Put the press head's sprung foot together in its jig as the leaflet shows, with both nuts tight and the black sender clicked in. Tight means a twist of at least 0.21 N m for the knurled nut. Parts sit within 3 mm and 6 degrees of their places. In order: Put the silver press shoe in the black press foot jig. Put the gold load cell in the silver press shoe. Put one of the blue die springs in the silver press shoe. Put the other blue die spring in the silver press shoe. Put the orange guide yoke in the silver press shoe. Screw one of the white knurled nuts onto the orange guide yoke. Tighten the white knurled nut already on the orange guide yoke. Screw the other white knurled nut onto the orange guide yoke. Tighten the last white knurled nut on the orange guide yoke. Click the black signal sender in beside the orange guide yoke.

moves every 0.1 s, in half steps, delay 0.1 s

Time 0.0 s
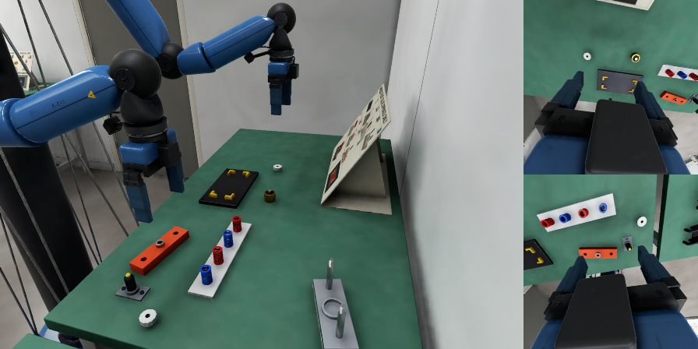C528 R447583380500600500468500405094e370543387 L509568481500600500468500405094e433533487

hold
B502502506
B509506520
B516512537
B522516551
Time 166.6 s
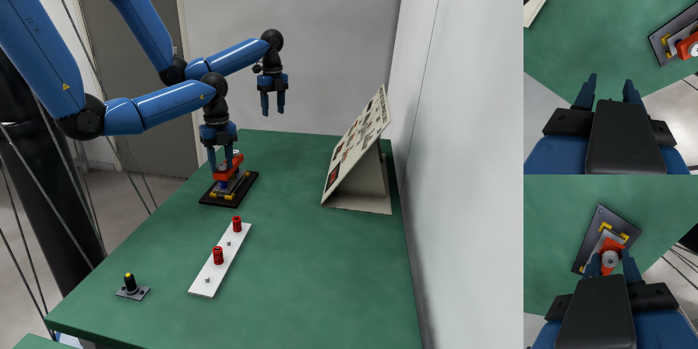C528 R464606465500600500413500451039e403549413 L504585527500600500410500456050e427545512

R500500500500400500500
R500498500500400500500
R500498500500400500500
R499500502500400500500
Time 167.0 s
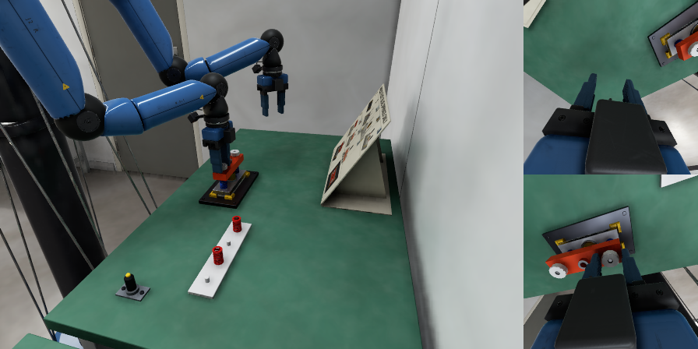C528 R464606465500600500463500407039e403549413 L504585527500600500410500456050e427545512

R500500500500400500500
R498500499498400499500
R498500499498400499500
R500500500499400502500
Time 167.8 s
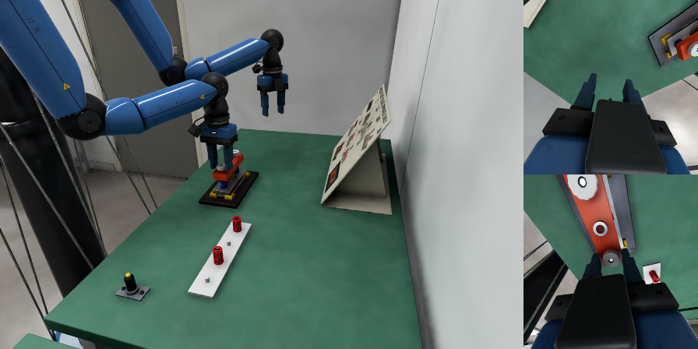C528 R464606465500600500595500470039e404549413 L504585527500600500410500456050e427545512

R500498500500400500500
R500500500500400500500
R500500500500400500500
R500500500500400500500
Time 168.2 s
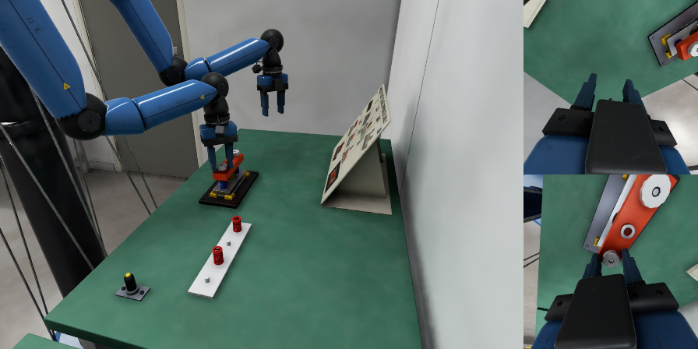C528 R464606465500600500589500546039e404549413 L504585527500600500410500456050e427545512

R500500500500400500500
R500500500500400500500
R500498500500400500500
R500498500500400500500
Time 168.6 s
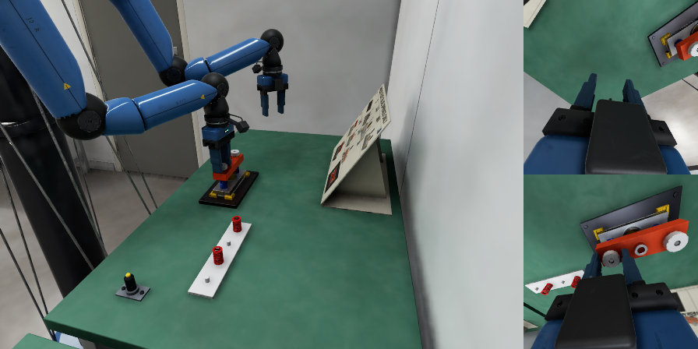C528 R464606465500600500532500595039e404549413 L504585527500600500410500456050e427545512

R500498500500400500500
R498500499500416500500
R498502499500446500500
R500502500500474500500
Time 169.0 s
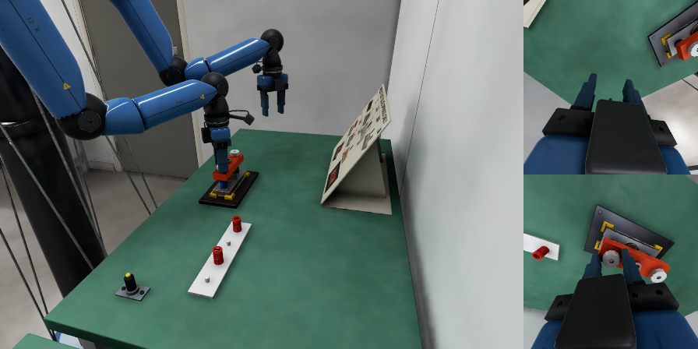C528 R464606465500600500466500594039e404549413 L504585527500600500410500456050e427545512

R500500500500490500500
hold
hold
R500500500500502500461
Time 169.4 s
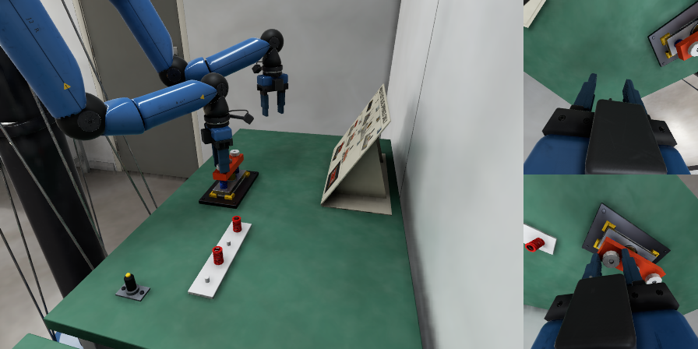C528 R464606465500600500458501591039e404549413 L504585527500600500410500456050e427545512

hold
hold
hold
hold
